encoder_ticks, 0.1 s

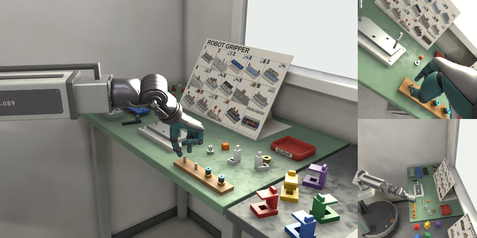R joints 52 91 59 23 -62 -41, 493 -442 51, 0 0 -100, 96 -29 0, 5, tips 15 31 122, 16 64 122, 6 36 87, -9 31 78, -18 32 70. Torso joints 530. Base. Camera -281 -968 529, 76 53 -38, 58 -82 0
2637,3086,59,2309,1348,1587,5,15,31,122,16,64,122,6,36,87,-9,31,78,-18,32,70,530,0,0,2048

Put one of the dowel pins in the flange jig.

2638,3067,59,2313,1365,1578,4,15,31,122,16,64,122,6,36,87,-9,31,77,-17,32,71,530,0,0,2048
